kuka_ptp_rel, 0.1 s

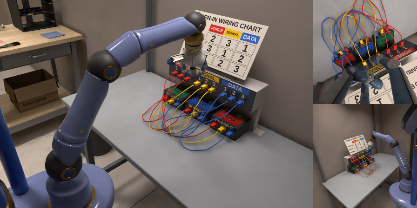R joints 11 22 -1 58 15 82 -48, 613 -45 1129, 34 19 -92, 74 55 39, 33, tips 0 28 102, 20 11 147, -20 11 147. Torso joints 415. Base. Camera -133 -618 1569, 59 61 -53, 73 -68 3

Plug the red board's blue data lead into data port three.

PTP_REL {A1 -1.69, A2 0.27, A3 0.94, A4 -1.59, A5 -0.73, A6 2.25, A7 -0.16}
GRIP(33.2)
